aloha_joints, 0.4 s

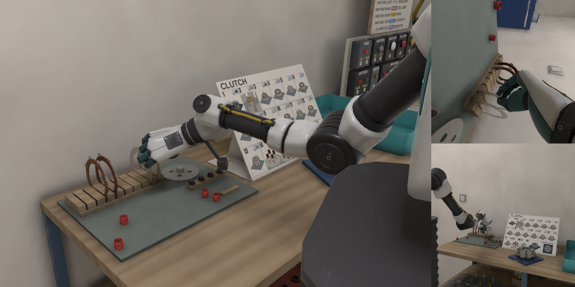R joints 28 21 68 58 -45 -113, 658 -351 95, 77 -27 -57, 34 94 0, 0, tips 15 41 125, 24 54 125, 6 54 125, -10 40 66, -21 40 59. Torso joints 439. Base. Camera 84 389 512, 42 -83 -37, -89 -46 -1
[0.487, 0.362, 1.187, 1.014, -0.790, -1.965, 0.00, 0.015, 0.041, 0.125, 0.024, 0.054, 0.125, 0.006, 0.054, 0.125, -0.010, 0.040, 0.066, -0.021, 0.040, 0.059, 0.439, 0.000, 0.000, 0.000]

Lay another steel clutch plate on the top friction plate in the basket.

[0.450, 0.369, 1.263, 0.987, -0.803, -1.910, 0.00, 0.018, 0.066, 0.114, 0.021, 0.043, 0.120, 0.005, 0.043, 0.119, -0.010, 0.040, 0.060, -0.020, 0.041, 0.055, 0.439, 0.000, 0.000, 0.000]
